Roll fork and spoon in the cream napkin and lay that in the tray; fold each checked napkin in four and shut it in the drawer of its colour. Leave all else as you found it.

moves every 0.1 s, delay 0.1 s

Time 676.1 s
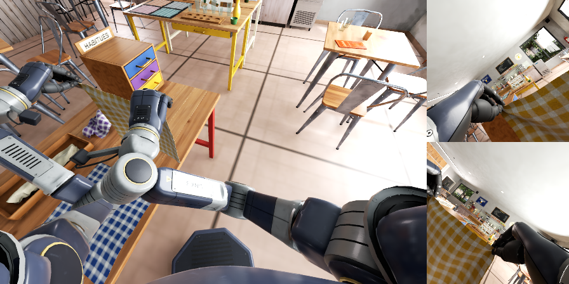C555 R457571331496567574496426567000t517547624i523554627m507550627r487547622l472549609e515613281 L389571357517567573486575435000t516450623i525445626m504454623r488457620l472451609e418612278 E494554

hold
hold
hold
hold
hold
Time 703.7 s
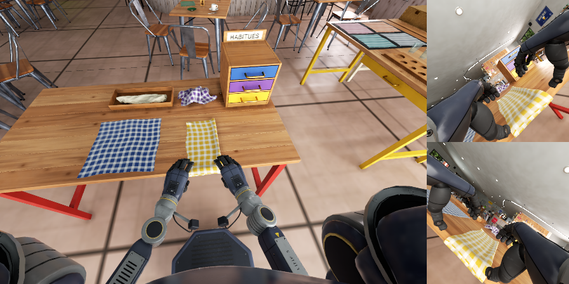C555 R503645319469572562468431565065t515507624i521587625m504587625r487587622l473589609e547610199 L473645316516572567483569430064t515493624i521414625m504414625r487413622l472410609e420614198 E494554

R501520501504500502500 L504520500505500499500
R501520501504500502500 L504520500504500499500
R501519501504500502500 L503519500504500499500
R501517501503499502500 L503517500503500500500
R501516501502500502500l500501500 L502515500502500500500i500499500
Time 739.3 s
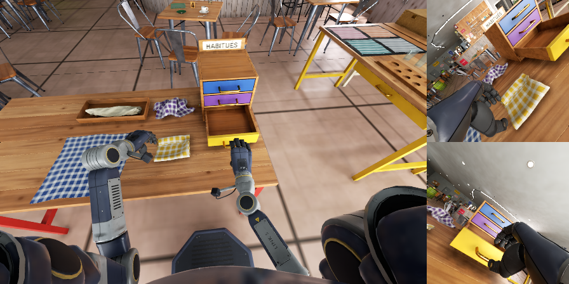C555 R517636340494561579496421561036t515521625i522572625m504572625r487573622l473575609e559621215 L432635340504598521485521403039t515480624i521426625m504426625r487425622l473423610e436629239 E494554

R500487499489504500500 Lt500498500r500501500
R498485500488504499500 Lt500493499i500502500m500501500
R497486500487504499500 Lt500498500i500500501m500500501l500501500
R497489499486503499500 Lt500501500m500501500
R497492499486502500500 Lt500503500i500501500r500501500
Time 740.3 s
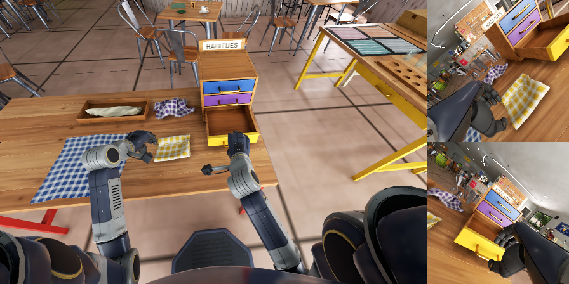C555 R513629339501589546502454589036t515521625i522572625m504572625r487573622l473575609e552628232 L432635340504598521485521403036t515479624i521428625m504428625r487427622l473425610e436630239 E494554

R483500502492497501500 L501502501498500499500
R479500502492496501500 L501503501
R476500502493495502500 L501504501498500499500
R473500503494495502500 L501505501498500498500
R471500503494495502500 L500505502498500498500
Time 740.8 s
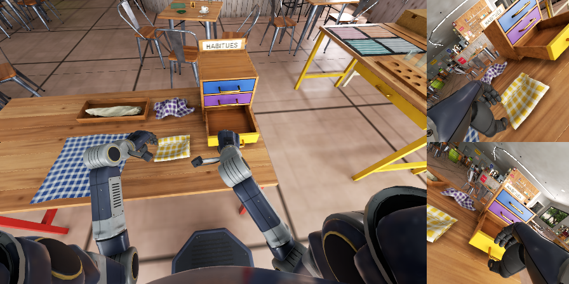C555 R502629339496594534497466594036t515521625i522572625m504572625r487573622l473575609e551630249 L432637340505598517486518403036t515479624i521428625m504428625r487427622l473425610e434629241 E494554

R470501504493494502500 L500506502498499498500
R469502504493494503500 L500506503497499498500
R470501505494494503500 L501506503497500498500
R471502505495494502500 L501506502497500498500
R473502505495494502500 L501507502497499498500
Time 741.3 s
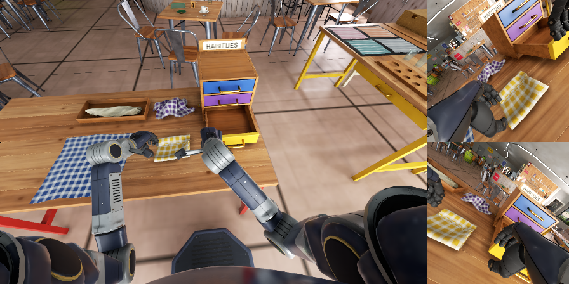C555 R485631342489597521487478597036t515521625i522572625m504572625r487573622l473575609e548628266 L432641342509599512487513402036t515479624i521428625m504428625r487427622l473425610e432629243 E494554

R475502505494495502500 L500507502497499498500
R478502505495495502500 L500506502497500497500
R481504506496495502500 L501506503498500497500
R484508507495495502500 L501506502498499498500
R486512507495496502500 L501506502497499499500
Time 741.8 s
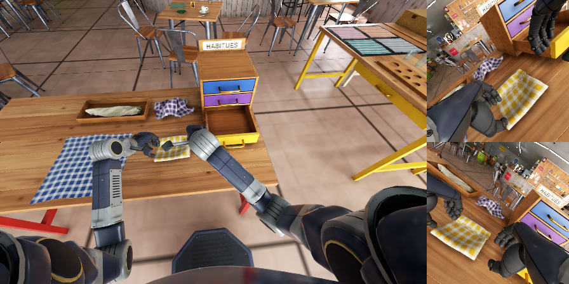C555 R472633344485598510478487597036t515521625i522572625m504572625r487573622l473575609e543624277 L433645344514599507488509401036t515479624i521428625m504428625r487427622l473425610e430628245 E494554

R487518509496496501500e499495511 L501505502497500499500
R487522510496496501500 L501505502498500498500
R488523509496496501500 L501504501498500498500e494499502
R490521508497496501500 L501504501e494499502
R492518507498497501500 L500503500499499499500
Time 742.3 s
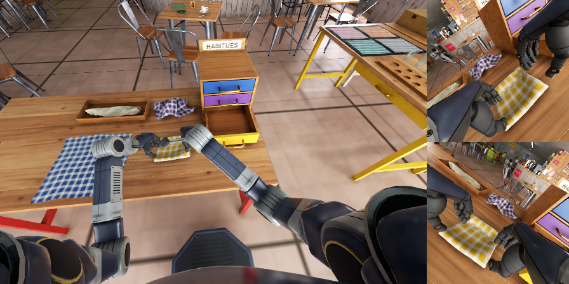C555 R465644349484599500471495595036t515521625i522572625m504572625r487573622l473575609e542622281 L433648345517599502489504401036t515479624i521428625m504428625r487427622l473425610e427627246 E494554

R495513505499498501500
R498506501499499501500 L500500500
R500501499
L501499499
hold
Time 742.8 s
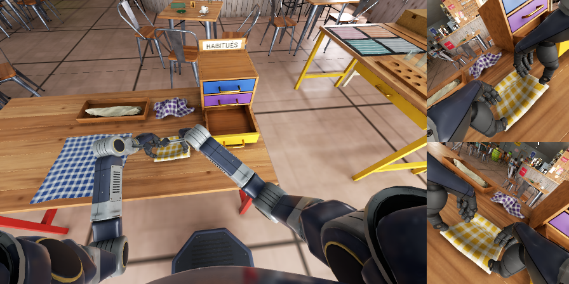C555 R463649351482598497468497595036t515521625i522572625m504572625r487573622l473575609e541622282 L433648345518598502490504401036t515479624i521428625m504428625r487427622l473425610e427627247 E494554

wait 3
R502500499
hold
hold
R500503500 L501504499
R500508500 L501509500
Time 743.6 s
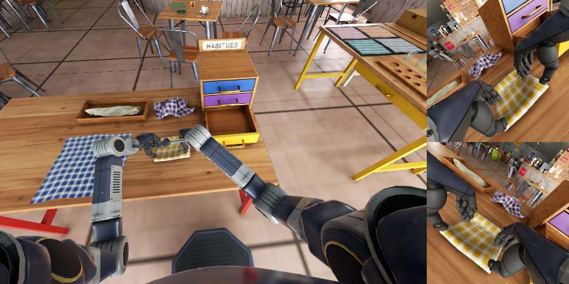C555 R463650351482598498468497595036t515521625i522572625m504572625r487573622l473575609e542622282 L433649345518598502490504401036t515479624i521428625m504428625r487427622l473425610e428628246 E494554

R501512499 L501512500
R501513499 L501513500
R501513500 L500513499
R500512499 L500513499
R500510499 L501510499
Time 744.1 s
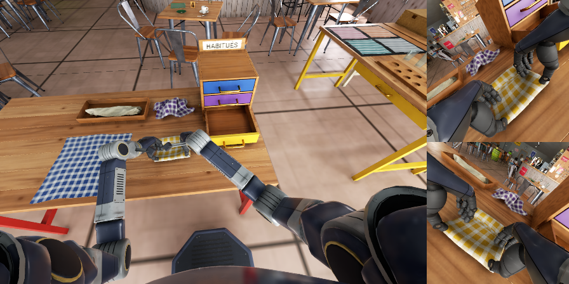C555 R463657351482598498468497595036t515521625i522572625m504572625r487573622l473575609e542623280 L433656345518598502490504401036t515479624i521428625m504428625r487427622l473425610e429628245 E494554

R501507499 L501507499
hold
Li500499500r500502500l500501500
Rt500503499i499497500m499497500r500498500l500497500 Lt500494499i500502500m500501500r500505500l500506500
Rt500509499i499498500m500499500r500495500l500495500 Lt501483497i500508499m500504499
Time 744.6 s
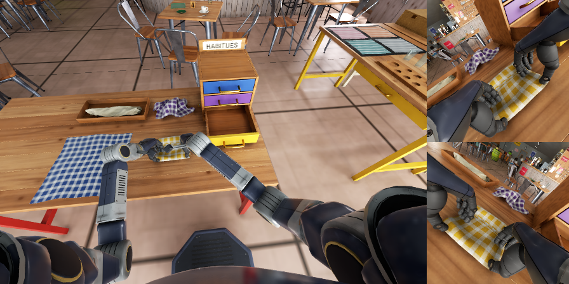C555 R463658351482598498468497595035t516522625i521572625m504572625r487572622l473574609e542623280 L433658345518598502490504401035t515478624i521428625m504428625r487429622l473426610e430628244 E494554

Rt500515497i499495499m500498499 Lt502472492i500514497m500508498
Rt501519495i500493498m500497499l500497500 L501500499t503473491i499515496m500509498r500503500l500503499
Rt501517495i500491498m500495499r500497500l500497500 Li499511497m500508498r500505500l500504499
Rt502517494i500490498m500493499 Lt500494498i500506499m500506499r500506500l500505500
Rt501515494i500490498m500493499r500497500l500497500 Lt501494498i500507498m500505499r500505500l500505500
